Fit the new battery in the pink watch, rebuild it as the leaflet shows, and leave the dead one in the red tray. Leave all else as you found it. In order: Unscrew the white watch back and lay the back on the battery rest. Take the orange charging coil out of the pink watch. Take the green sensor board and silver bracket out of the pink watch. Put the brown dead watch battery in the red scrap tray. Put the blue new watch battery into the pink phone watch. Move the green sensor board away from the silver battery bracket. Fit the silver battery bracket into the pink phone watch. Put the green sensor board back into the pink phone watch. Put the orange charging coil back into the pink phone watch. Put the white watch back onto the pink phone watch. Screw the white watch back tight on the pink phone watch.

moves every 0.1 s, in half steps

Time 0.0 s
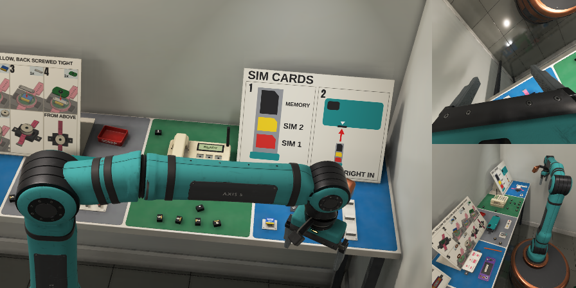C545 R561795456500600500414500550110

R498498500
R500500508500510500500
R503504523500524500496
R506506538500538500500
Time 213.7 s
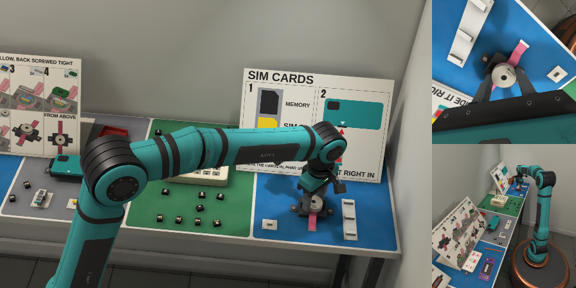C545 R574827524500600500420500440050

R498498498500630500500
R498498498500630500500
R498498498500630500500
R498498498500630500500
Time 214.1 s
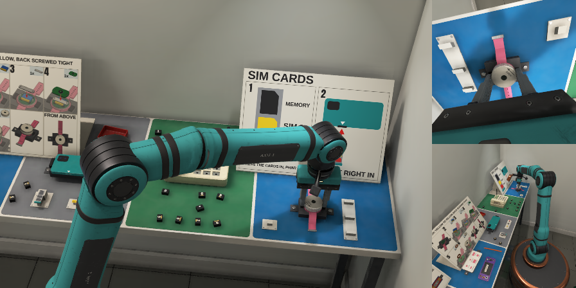C545 R574827524500600500401500514050

R498498498500630500500
R498498498500632500500
R498498498500632500500
R498498498500630500500
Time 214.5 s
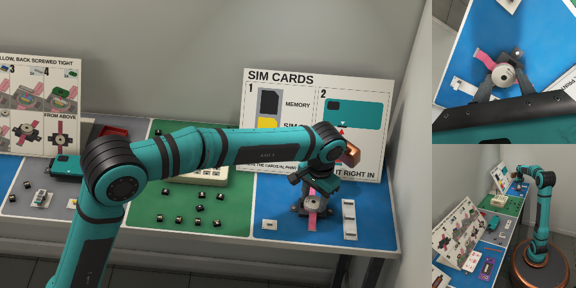C545 R574827523500600500440500580050

R496498499500622500500
R496498499500586500500
R496498499500546500500
hold
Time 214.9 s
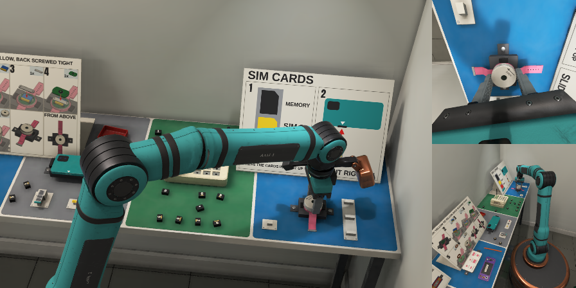C545 R574827523500600500493500600050

hold
hold
hold
R498498498500542500500
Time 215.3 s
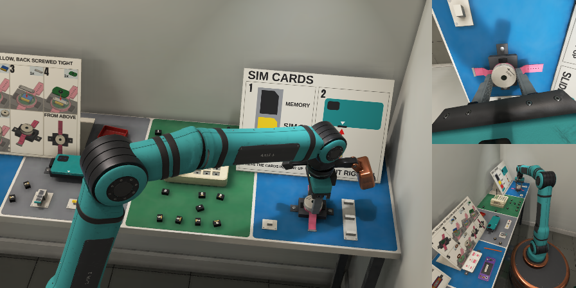C545 R574827523500600500495500600050

R498498498500586500500
R498498498500618500500
R496498499500628500500
R496498499500630500500
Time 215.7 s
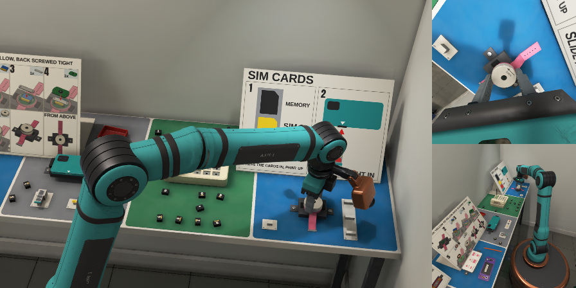C545 R574827523500600500551500586050

R496498499500630500500
R498498500500630500500
R498498500500630500500
R498498500500632500500
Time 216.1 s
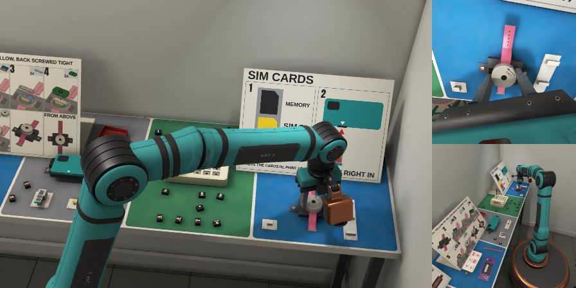C545 R574827523500600500599500516050

R498498500500628500500
R498498500500608500500
R498498500500584498500
R498498500500550498500
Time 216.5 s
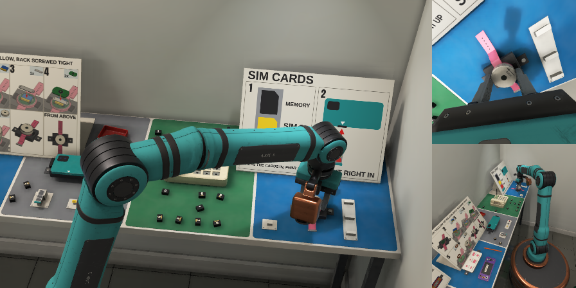C545 R573827523500600500589500455050

R498498500500524500500
hold
hold
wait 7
R498496500500500498514
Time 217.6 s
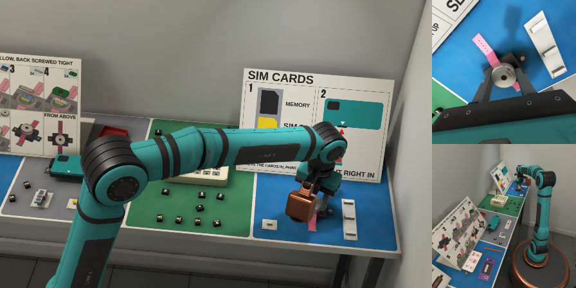C545 R573827523499600500587501450050

R498496500500500498513
hold
hold
R498498500500498500500
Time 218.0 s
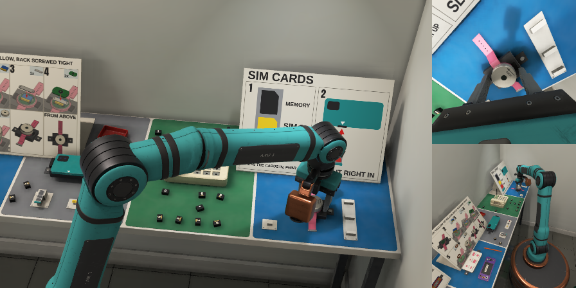C545 R573827523500600500587500450063

R498498500500480500500
R498498500500454500500
R496496499500422500500
R496496499500396500500
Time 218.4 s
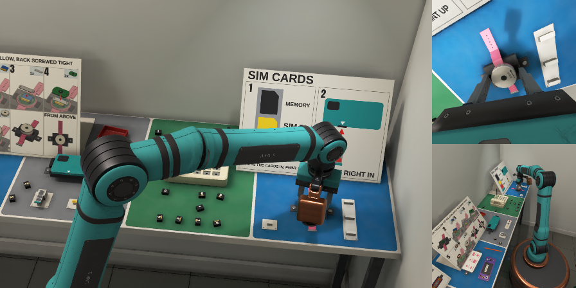C545 R573827523500600500598500479063

R496496499500380500500
R498498500500372498500
R498498500500370498500
R498496500500370498500
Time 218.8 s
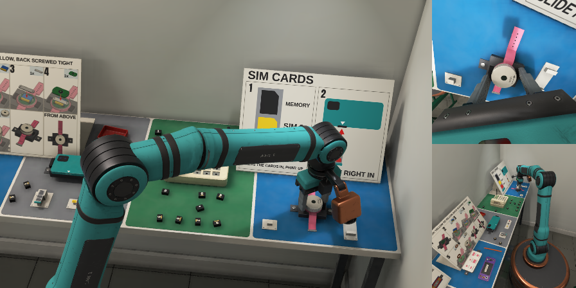C545 R574827523500600500585500552063

R498496500500372498500
R498496500500372500500
R498498500500372500500
R498498500500372500500
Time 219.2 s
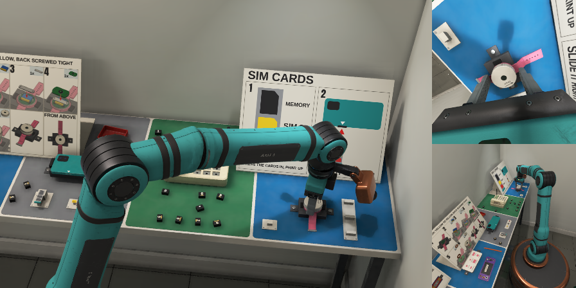C545 R574827523499600500525501597063

R498496498500372498500
R498496498502372498500
R498496500502372498500
R498498500500378500500
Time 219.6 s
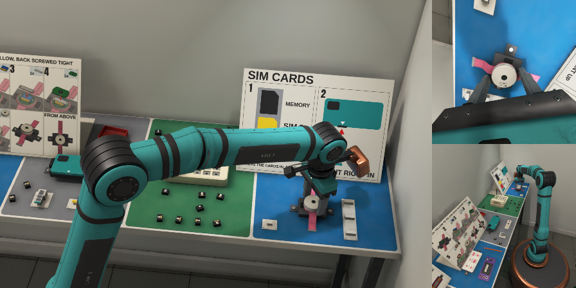C545 R574827523500600500451500587063

R498496500500414500500
hold
hold
hold
